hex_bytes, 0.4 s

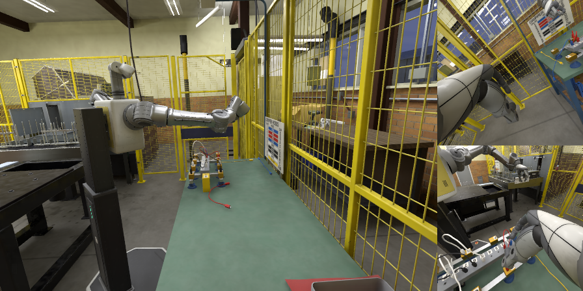R -10 252 1502, -43 82 -39, -69 -1 73, 13, tips 16 31 122, 18 71 123, 7 47 80, -11 44 72. L -493 242 1926, 29 96 4, -95 29 -14, 13, tips 16 -30 122, 18 -71 123, 7 -47 81, -11 -44 72. Base. Camera 1369, -1 22 98, 100 4 0

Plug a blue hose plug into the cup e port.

8047FC801800800800E098008008008008008008008008008008008007807E48458A0854884E15800800800800800800800800800800800800800800800
